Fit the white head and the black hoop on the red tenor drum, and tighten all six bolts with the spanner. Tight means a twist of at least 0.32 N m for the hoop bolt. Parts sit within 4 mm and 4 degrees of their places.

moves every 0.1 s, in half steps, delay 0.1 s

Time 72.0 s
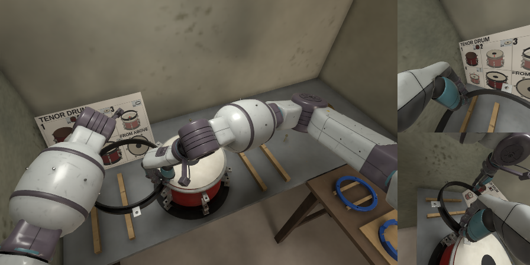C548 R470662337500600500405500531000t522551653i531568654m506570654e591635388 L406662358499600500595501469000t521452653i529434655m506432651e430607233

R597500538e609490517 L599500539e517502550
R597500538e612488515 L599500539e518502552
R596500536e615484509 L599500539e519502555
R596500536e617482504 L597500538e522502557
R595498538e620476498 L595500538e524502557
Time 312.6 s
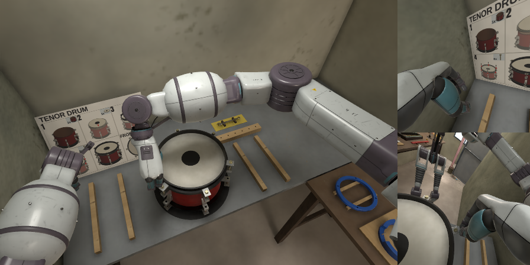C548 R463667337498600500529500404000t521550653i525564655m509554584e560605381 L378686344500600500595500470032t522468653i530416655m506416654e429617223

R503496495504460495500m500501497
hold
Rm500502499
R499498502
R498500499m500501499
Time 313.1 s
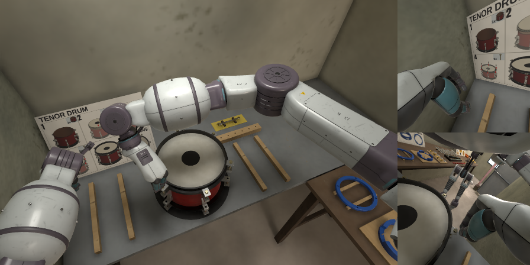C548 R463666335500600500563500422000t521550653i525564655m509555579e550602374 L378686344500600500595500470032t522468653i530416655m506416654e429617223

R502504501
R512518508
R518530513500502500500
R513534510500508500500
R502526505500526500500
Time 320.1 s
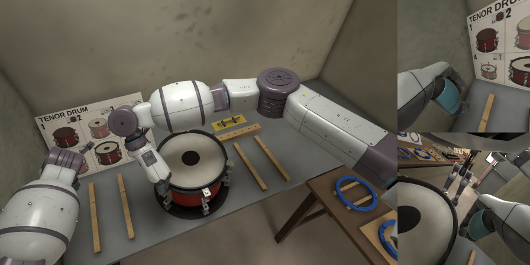C548 R465671337500600500556500417000t521549654i525566655m509554590e553606377 L378686344500600500595500470032t522468653i530416655m506416654e429617223

R498516504499618502500i502488496e610502558
R498514504497618503500e614496553
R498514504497608503500m500500496e603484544
R498516504497598503500m500500496e588472534
R498514504498586504500
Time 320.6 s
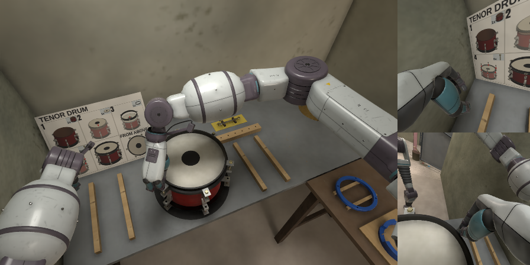C548 R465671337501600501473501404000t520550653i526564655m509554587e577602389 L378686344500600500595500470032t522468653i530416655m506416654e429617223

R499514502498572504500m500500496
R499514502498562504500
R498514504499558502500m500501497e520442500
R499516502499558502500m500501498e507436494
R499516502499556502500e505448494
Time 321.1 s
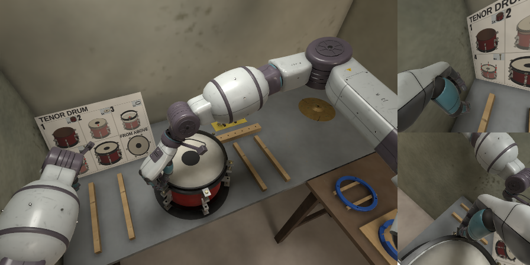C548 R465671337501600500418501443000t520550653i526564655m509554580e588589392 L378686344500600500595500470032t522468653i530416655m506416654e429618223

R499516502500554500500m500501499e508494502
R499516502500552500500e506534507
R499516502502554501500
R499516502502564501500
R499516502502572501500t503514496
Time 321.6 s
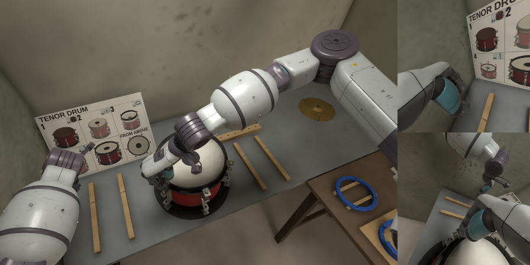C548 R465671338500600499400500493000t520550653i526564655m509556579e589587392 L378687344500600500595500470032t522468653i530416655m506416654e429618223

R499516502502576501500e462520491
R499516502503586499500e440512483
R499516502501600498500t503513496e418512473
R499516502501612498500t503512497i501491497e397516461
R499516502504618497500m500500501e386520451
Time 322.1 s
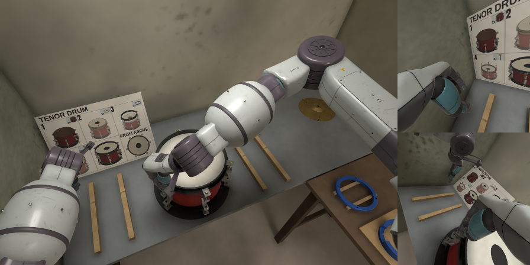C548 R465671338499600498416500554000t520550653i526564655m509556579e578590389 L378686344500600500595500470032t522468653i530416655m506416654e429618223

R500516500504620495500t503511497e381530443
R500516500503620495500t503508497i500494498m500499502e386504436
R498508499504590495500t503507498i500495498m500499504e411458441
R498494499504544495500t503508498i500494498m500499504e449434459
R499484502503482497500t503511497i501491497e499434488
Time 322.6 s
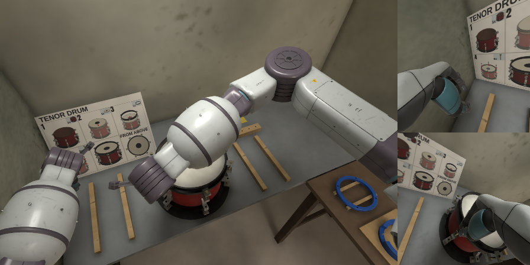C548 R465671338498600498504502600000t519550653i526564655m509555580e554589376 L378686344500600500595500470032t522468653i530416655m506416654e429617223

R500482504503424499500m499500500e553448524
R505486504500390500500t502508497i501492497m500500501e591460547
R505494503500380500500t502500499i500500499m500499504e607478554
R501494503499380502500t502492500i499509500m500499509e614490553
R498498504497386501500t502491500i498513501m500500508e609498546
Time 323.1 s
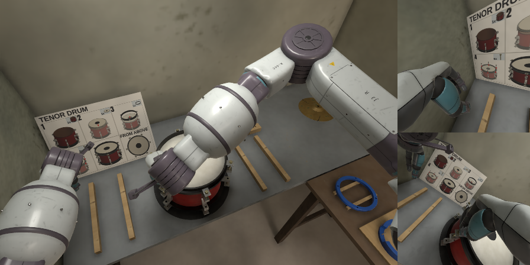C548 R465668339501600500450500586000t519550653i525565655m509555584e566577381 L378686344500600500595500470032t522468653i530416655m506416654e429617223

R498498504497396503500i499509500m500501506
R498498504497412503500e572502525
R498496504497426503500t500498500m500500501e546484510
R497496501496432503500t500502500i500499500e530474503
R496500500497436501500t500505500i500496500e512466497
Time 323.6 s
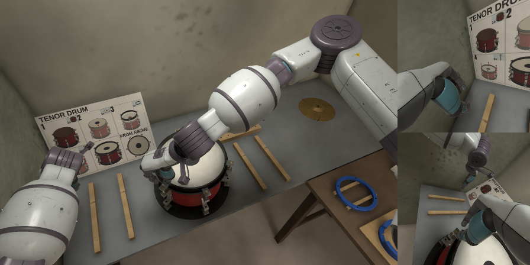C548 R465668339501600501402501517003t521541653i524576655m509555593e585575389 L378686344500600500595500470032t522468653i530416655m506416654e429617223

R495498502497444501500
R495496502497448501500t500505500i501495500
R495498502497450501500t500504500i501495500e512554517
R496498500497448501500t500504500e511594523
R496500500497442501500t500504500i501495500e505626522
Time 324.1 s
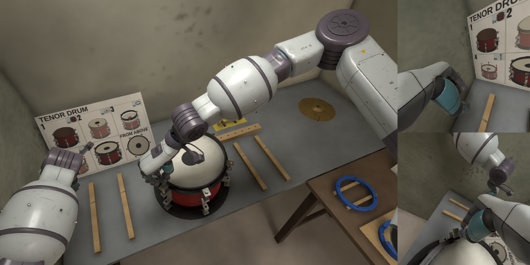C548 R464667339500600501406501467000t522547653i525570655m509554593e588575389 L378686344500600500595500470032t522468653i530416655m506416654e429618223

R497504501498436499500t500501499i500498499
R496500500498434499500t500505498i500494498m500500498
R494496495498428499500t501510497i502490497m500499496
R495500491499416497500t501513496i502488496e435552479
R494500493499406497500m500500496e413538468
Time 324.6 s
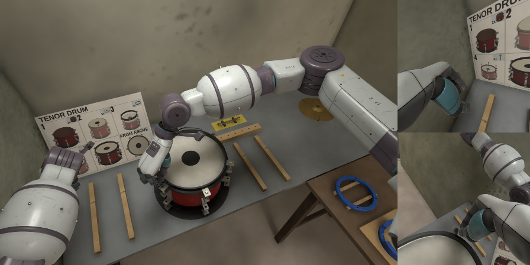C548 R463667339500600500439500421000t521550653i525566655m509554591e584599391 L378686344500600500595500470032t522468653i530416655m506416654e429617223

R493496490501396498500m500500496e399524457
R495500487501386498500m500500496e384516446
R498496486502380496500m500500496e379496437
R501498487502382496500m500500496e387478434
R501496489502416496500m500500496e422478450
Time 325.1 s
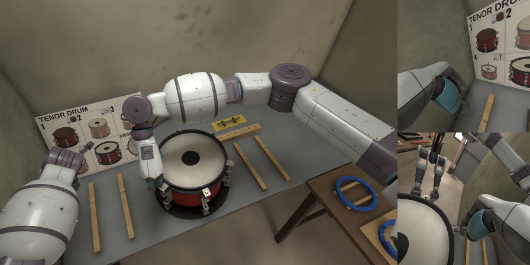C548 R463667337498600499529500404000t521551653i525566655m509554585e560605381 L378686344500600500595500470032t522468653i530416655m506416654e429617223

R501494494503462497500m500500496
Rm500501497
R501500503m500501498
Rm500502498
R505512504501500498500
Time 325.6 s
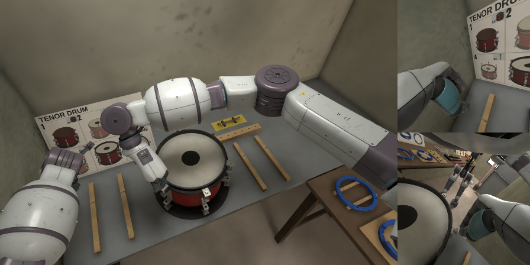C548 R463666336499600500562500422000t521551653i525566655m509555580e550603374 L378686344500600500595500470032t522468653i530416655m506416654e429617223

R515524511
R515532511500504500500
R508530506500512500500
R502522501500544500500e534510522
R499516502500586500500e570506544
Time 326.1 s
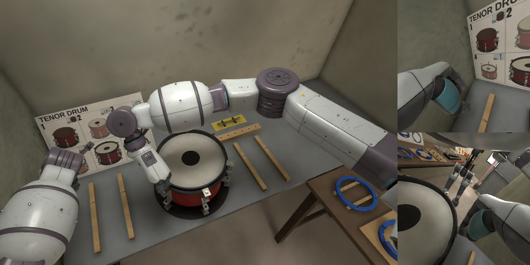C548 R465671337500600500559500420000t521551653i525566655m509556578e552606376 L378686344500600500595500470032t522468653i530416655m506416654e429617223

R500516504500612500500e602506556
R500516504497620501500e613502557
R500516504497614503500e610490549
R501516503497602503500e597480538
R499516502498592504500e578466527
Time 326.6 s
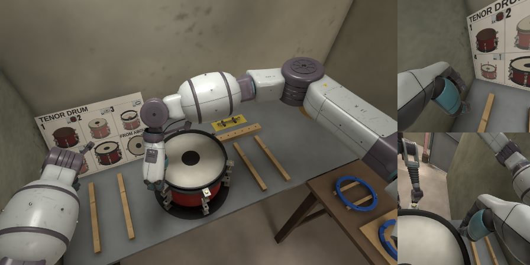C548 R465671337501600501473502404000t520551653i525566655m509556578e574603388 L378686344500600500595500470032t522468653i530416655m506416654e429618223

R499516502498578504500e558460518
R501514503497566503500e541454510
R501514503497560503500
R499516502499558502500
R499514502499556502500
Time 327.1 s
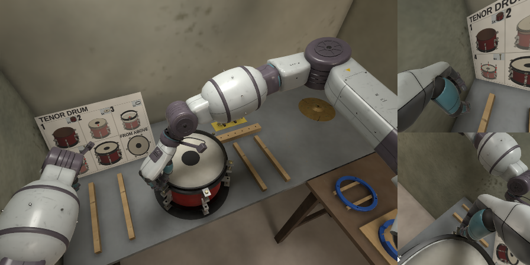C548 R465671338501600500418500443000t520551653i525566655m509556578e587590392 L378686344500600500595500470032t522468653i530416655m506416654e429617223

R500516500500554500500t502510497e500470496
R502516501500552500500t502506498i501494498m500499501e507510503
R501516503500552500500t502505499i501495499m500499503e506528505
R501516503500558500500m500499505e497530503
R500516500502566501500i501494498e483524499
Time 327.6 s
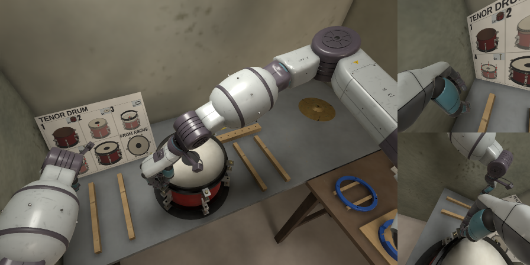C548 R465671338501600499401501487000t520552652i525567655m509555579e589584392 L378686344500600500595500470032t522468653i530416655m506416654e429617223

R500516500502572501500m500499503e469524495
R499516502502580501500m500500502e456522491
R499516502501592498500e430518479
R500516500501604498500m500500501e409514469
R498516499503614499500e390516456
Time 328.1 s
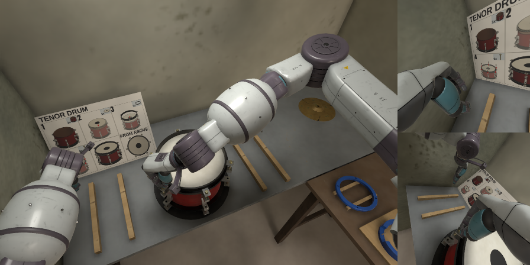C548 R465671338500600498415501553000t520552652i525567655m509555584e581589390 L378686344500600500595500470032t522468653i530416655m506416654e429618223

R501516498503620497500e383526448
R498516499503620497500e386528442
R499514497504612495500e393488437
R498502499504572495500e422442444
R497488501503522497500e467428467
